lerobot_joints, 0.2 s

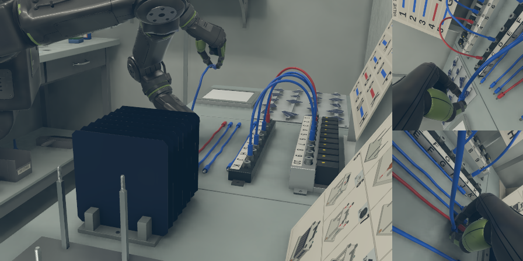R joints 107 17 -126 116 70 -88 129, 422 -133 28, -12 -19 -98, 84 -54 0, 0, tips 15 37 124, 18 57 126, 6 44 67, -10 40 59, -21 40 54. L joints 110 29 -104 102 59 -72 39, 569 110 195, 26 43 -86, -86 51 -1, 0, tips 15 -37 124, 16 -59 126, 7 -45 63, -10 -43 56, -22 -42 51. Torso joints 372. Base. Camera 212 -1072 391, 24 92 -31, 97 -25 2
{"right_j1.pos": 107.2, "right_j2.pos": 16.6, "right_j3.pos": -126.3, "right_j4.pos": 115.6, "right_j5.pos": 69.9, "right_j6.pos": -87.7, "right_j7.pos": 129.0, "right_grip.pos": 0, "right_thumb_x.pos": 14.6, "right_thumb_y.pos": 37.1, "right_thumb_z.pos": 123.9, "right_index_x.pos": 17.9, "right_index_y.pos": 57.3, "right_index_z.pos": 125.7, "right_middle_x.pos": 6.4, "right_middle_y.pos": 44.0, "right_middle_z.pos": 66.6, "right_ring_x.pos": -9.6, "right_ring_y.pos": 40.3, "right_ring_z.pos": 59.0, "right_little_x.pos": -20.8, "right_little_y.pos": 40.4, "right_little_z.pos": 53.6, "left_j1.pos": 109.7, "left_j2.pos": 29.1, "left_j3.pos": -103.8, "left_j4.pos": 101.6, "left_j5.pos": 59.2, "left_j6.pos": -72.2, "left_j7.pos": 39.1, "left_grip.pos": 0, "left_thumb_x.pos": 15.0, "left_thumb_y.pos": -37.3, "left_thumb_z.pos": 124.1, "left_index_x.pos": 15.7, "left_index_y.pos": -58.6, "left_index_z.pos": 125.7, "left_middle_x.pos": 6.9, "left_middle_y.pos": -44.6, "left_middle_z.pos": 63.1, "left_ring_x.pos": -9.9, "left_ring_y.pos": -42.6, "left_ring_z.pos": 55.9, "left_little_x.pos": -21.7, "left_little_y.pos": -41.6, "left_little_z.pos": 50.8, "t1.pos": 372.0, "forward.pos": 0.0, "left.pos": 0.0, "turn_left.pos": 0.0}

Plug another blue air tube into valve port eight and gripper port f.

{"right_j1.pos": 109.1, "right_j2.pos": 21.1, "right_j3.pos": -125.5, "right_j4.pos": 120.4, "right_j5.pos": 66.5, "right_j6.pos": -85.7, "right_j7.pos": 131.8, "right_grip.pos": 0, "right_thumb_x.pos": 17.0, "right_thumb_y.pos": 52.7, "right_thumb_z.pos": 118.0, "right_index_x.pos": 19.2, "right_index_y.pos": 40.4, "right_index_z.pos": 119.1, "right_middle_x.pos": 6.5, "right_middle_y.pos": 44.0, "right_middle_z.pos": 64.6, "right_ring_x.pos": -9.6, "right_ring_y.pos": 40.7, "right_ring_z.pos": 57.6, "right_little_x.pos": -21.1, "right_little_y.pos": 40.8, "right_little_z.pos": 52.3, "left_j1.pos": 107.9, "left_j2.pos": 28.9, "left_j3.pos": -100.6, "left_j4.pos": 100.1, "left_j5.pos": 62.8, "left_j6.pos": -70.5, "left_j7.pos": 41.7, "left_grip.pos": 0, "left_thumb_x.pos": 15.9, "left_thumb_y.pos": -47.2, "left_thumb_z.pos": 121.0, "left_index_x.pos": 17.2, "left_index_y.pos": -48.3, "left_index_z.pos": 122.4, "left_middle_x.pos": 6.9, "left_middle_y.pos": -44.1, "left_middle_z.pos": 63.2, "left_ring_x.pos": -10.2, "left_ring_y.pos": -42.1, "left_ring_z.pos": 56.2, "left_little_x.pos": -21.3, "left_little_y.pos": -41.4, "left_little_z.pos": 50.9, "t1.pos": 372.0, "forward.pos": 0.0, "left.pos": 0.0, "turn_left.pos": 0.0}
